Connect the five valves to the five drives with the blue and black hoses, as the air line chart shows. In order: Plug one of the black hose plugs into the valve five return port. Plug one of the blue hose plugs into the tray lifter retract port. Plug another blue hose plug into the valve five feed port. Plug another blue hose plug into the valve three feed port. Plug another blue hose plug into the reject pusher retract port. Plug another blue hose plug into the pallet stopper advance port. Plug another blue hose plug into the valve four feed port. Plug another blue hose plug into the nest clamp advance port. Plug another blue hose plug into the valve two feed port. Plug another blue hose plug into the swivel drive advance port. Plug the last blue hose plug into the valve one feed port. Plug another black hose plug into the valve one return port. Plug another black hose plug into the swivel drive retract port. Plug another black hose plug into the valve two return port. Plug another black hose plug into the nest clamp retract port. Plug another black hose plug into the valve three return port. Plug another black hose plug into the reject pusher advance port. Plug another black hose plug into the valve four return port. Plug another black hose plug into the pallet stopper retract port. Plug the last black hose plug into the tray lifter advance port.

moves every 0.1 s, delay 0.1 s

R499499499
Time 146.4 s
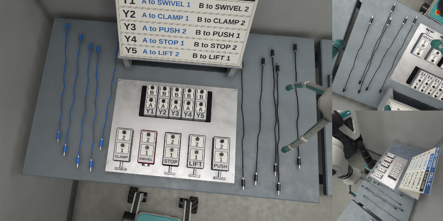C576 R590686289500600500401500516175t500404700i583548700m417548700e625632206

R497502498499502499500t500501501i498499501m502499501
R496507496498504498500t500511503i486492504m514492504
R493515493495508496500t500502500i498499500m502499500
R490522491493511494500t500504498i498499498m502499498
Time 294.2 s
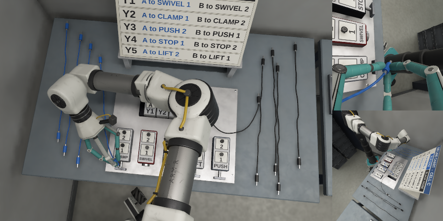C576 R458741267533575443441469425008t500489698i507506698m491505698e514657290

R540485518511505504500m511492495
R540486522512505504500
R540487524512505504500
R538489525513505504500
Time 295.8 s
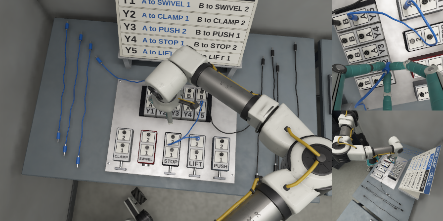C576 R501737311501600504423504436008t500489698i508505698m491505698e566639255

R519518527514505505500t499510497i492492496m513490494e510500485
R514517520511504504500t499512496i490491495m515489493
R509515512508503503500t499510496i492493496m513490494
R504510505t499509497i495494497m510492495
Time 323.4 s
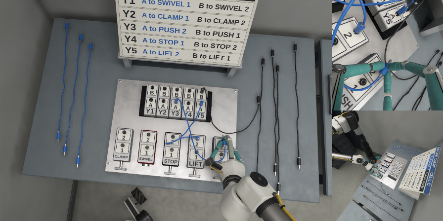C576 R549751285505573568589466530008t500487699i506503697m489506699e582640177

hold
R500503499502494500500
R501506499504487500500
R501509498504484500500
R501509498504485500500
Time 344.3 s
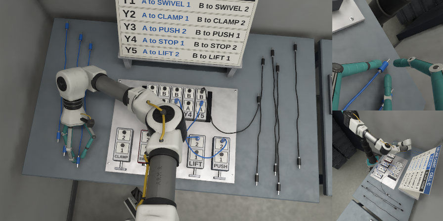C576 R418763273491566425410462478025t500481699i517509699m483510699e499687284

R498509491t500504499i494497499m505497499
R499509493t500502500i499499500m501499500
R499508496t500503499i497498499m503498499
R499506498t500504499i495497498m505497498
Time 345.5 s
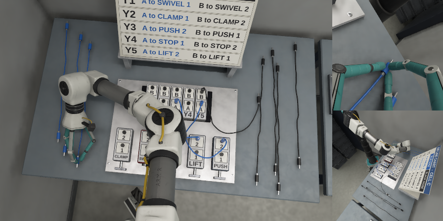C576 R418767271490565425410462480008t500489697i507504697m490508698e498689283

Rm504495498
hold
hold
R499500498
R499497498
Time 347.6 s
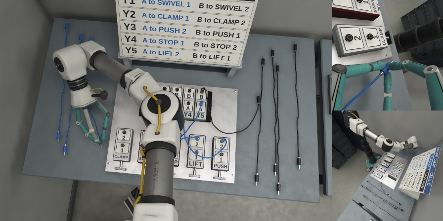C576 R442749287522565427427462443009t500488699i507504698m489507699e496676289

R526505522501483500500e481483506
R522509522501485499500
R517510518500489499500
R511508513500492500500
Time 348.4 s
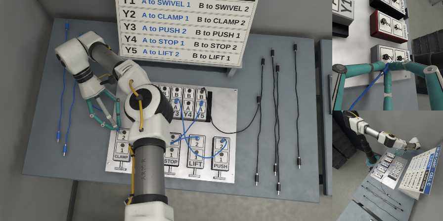C576 R454754299539565435443462427009t500488699i507504698m489507699e488670291

R500502498
R500506498
R500508497
R500508498501500500500
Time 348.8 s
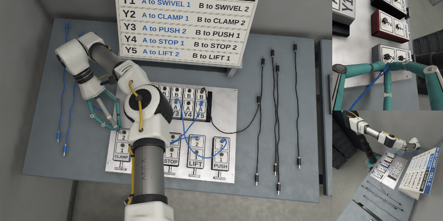C576 R454755299540566436444462427009t500488699i507504698m489507699e488670291

R500506498
R500504498t500502499m503498499
R501505498t500501500m500499500
R501507498t500499500i500499500m499499500
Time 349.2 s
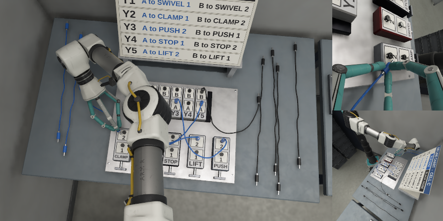C576 R454757299540566436443463426009t500488698i508505698m490508699e487672291

Rt500498500i500499500m498500500
R501505497t500497500i499499500m497500500
hold
Rm499500500
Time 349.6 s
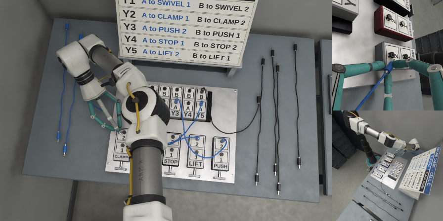C576 R454758299540566436443462427017t500486699i514508699m487508699e486672291

Ri494497499
Ri493496498
Ri492496498
Ri491495498
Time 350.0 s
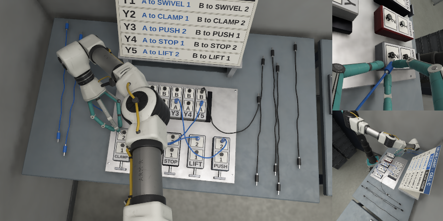C576 R454758299540566436443462427018t500485699i514508699m487508699e486672291

Ri491495498
Rt500503501i500500501m503498501
Ri502501501
Rt500499500i499499500m501500500
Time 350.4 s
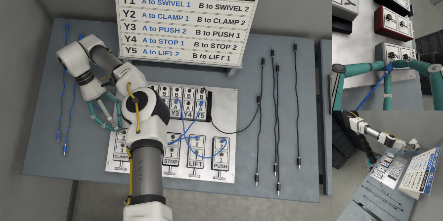C576 R454759299540566436443462427016t500487699i515508699m488507699e486672291

Rt500503498i490494497m506497497
Rt500504498i489494497
hold
hold
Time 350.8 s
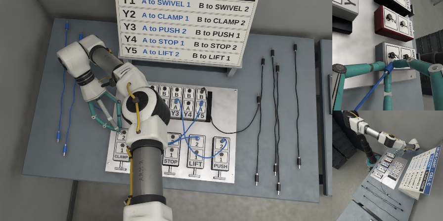C576 R454759299540566436443463427013t500488698i515508699m491505698e486673291

hold
Rt500502499
R500500498
R500499498
R500497498
R501494498m504499498
R501490498
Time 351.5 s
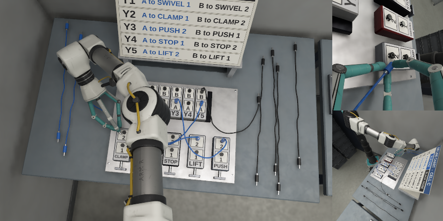C576 R454758299540566436443463426012t500489698i514508698m491504698e486672291

R501486497m506499498
R502481495501497502500t500505499i491496498m509497498
R503475492502494503500t500506498i491495497m510496497
R505470489503490505500t500507498i490495496m510495496e523473506
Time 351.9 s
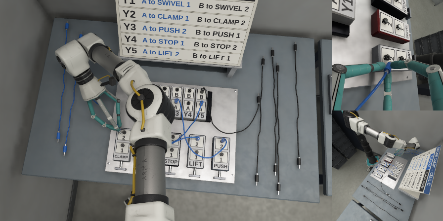C576 R455754298540567437445463425008t500490698i511506699m492504698e489670291

R507470487504487506500t500507498i489494496m511495496
R510476486505484507500
R512483485505483508500m510495496
R512487485505482509500
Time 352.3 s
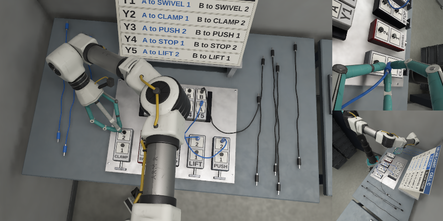C576 R458746295544573448461463416007t500490698i511506698m493504698e498661293

R512488485505482509500
R512488485506482508500
R513488485506482508500
R514488485505482508500
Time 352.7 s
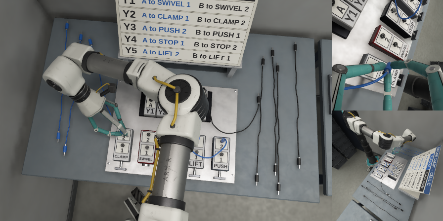C576 R462742291546581463484467407007t500490698i511506698m493504698e508656292

R514488486505483508500
R514489486505483508500
R514489485505482509500e531487490
R515489485505482509500
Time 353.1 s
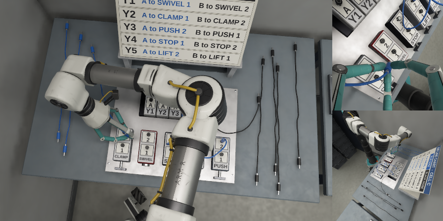C576 R467739288544587478507472404007t500490698i511506698m493504698e518652290

R516490485505482509500
R516491487504482508500
R516493488501482508500
R516495490499482509500t499506498i488494495m510494496
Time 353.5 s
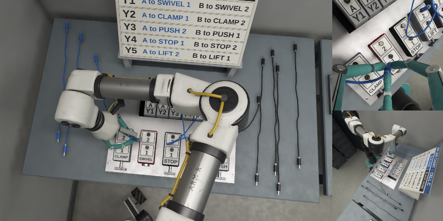C576 R472737285538592491530479407007t500490698i511506698m493504698e529648286

R516498491497482509500
R517499493496482509500
R517499493495482509500
R517500493495482509500
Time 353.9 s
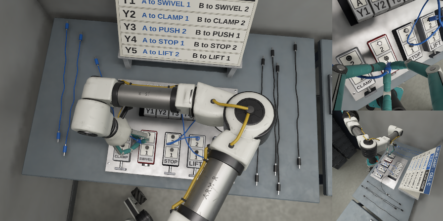C576 R477737283529596495551481416007t500490698i510506698m492503698e541647280

R518499493496482509500
R517499494496482509500
R516498494496482510500t500508497i488492495
R516499494496482509500
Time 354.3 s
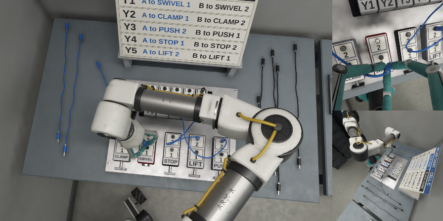C576 R482737281519598495570483430007t500490698i510507698m492503698e552647271

R516499493496482509500
R516500493495482509500
R517500494495482509500
R518500495495482509500
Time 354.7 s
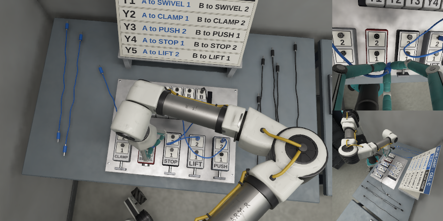C576 R487737279510599493585488448007t500490698i510506698m492503698e562646261

R519501495496482510500
R520503496496482510500
R523507497496482509500
R525512498496481509500
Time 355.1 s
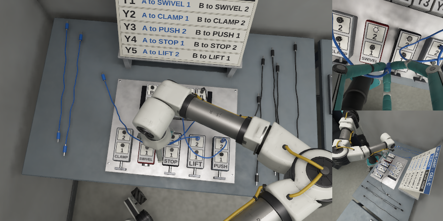C576 R493738278501599489595496468007t500490698i510506698m492503698e570645250

R525515499496483508500
R524516501496485508500
R518515502497489506500
R512514502499493504500
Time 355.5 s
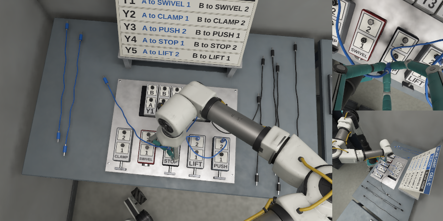C576 R501743277494598483599504487007t500490698i510506698m492503698e575643242

R506510502500496502500
hold
hold
R499500499
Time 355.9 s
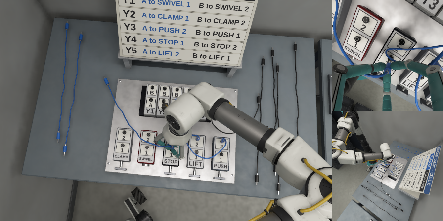C576 R504747278492598482599507492007t500490698i510506698m492503698e575643240

hold
hold
hold
hold
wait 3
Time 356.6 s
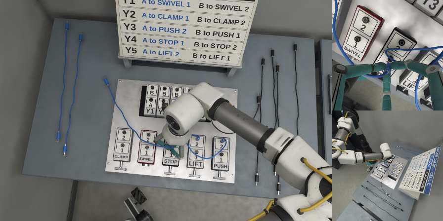C576 R504747278492598482599507492007t500490698i510506698m492503698e575643241

hold
hold
hold
hold
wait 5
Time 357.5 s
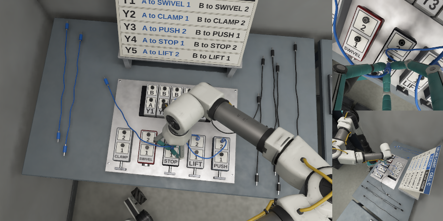C576 R504747278492598482599507492007t500490698i510506698m492502698e575643241

hold
hold
hold
hold
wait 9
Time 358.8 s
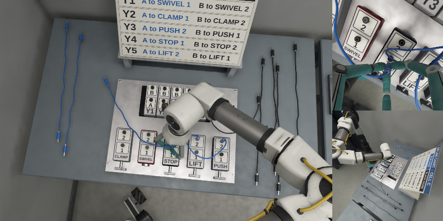C576 R504747278492598482599507492007t500490698i510507698m492502698e575643241

hold
hold
hold
hold
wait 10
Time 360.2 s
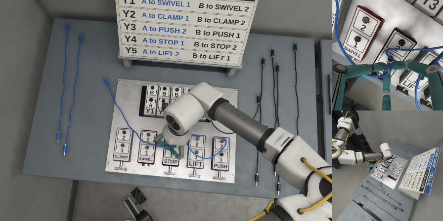C576 R504747278492598482599507492007t500490697i510507698m492502697e575643241

hold
hold
hold
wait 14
R500501498502500500500
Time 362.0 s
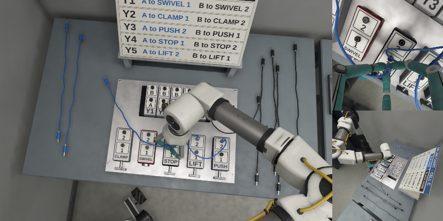C576 R504747278492598482599507492007t500491697i510507698m492502697e575643241

R499503498504500501500
R499505497506500501500
R499506497507500501500
R500505498505500501500
